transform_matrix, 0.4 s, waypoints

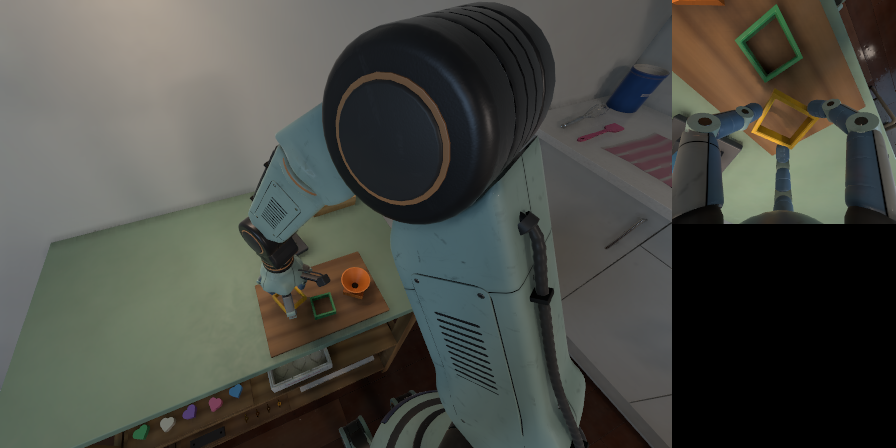R 359 171 61, 0 0 -100, -38 92 0, 61, tips 0 -36 146, 35 18 146, -35 18 147. Base. Camera 44 181 667, 60 -25 -76, -38 -92 0
matrix: -0.924 -0.381 0.003 0.359 -0.381 0.924 -0.002 0.171 -0.002 -0.003 -1.000 0.061; gripper: 0.061; thumb: 0.000 -0.036 0.146; index: 0.035 0.018 0.146; middle: -0.035 0.018 0.147
base: 0.000 0.000 0.000

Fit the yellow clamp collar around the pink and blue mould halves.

matrix: -0.933 -0.361 -0.003 0.376 -0.361 0.933 -0.001 0.169 0.003 0.000 -1.000 0.137; gripper: 0.046; thumb: 0.000 -0.034 0.145; index: 0.026 0.015 0.145; middle: -0.026 0.016 0.145
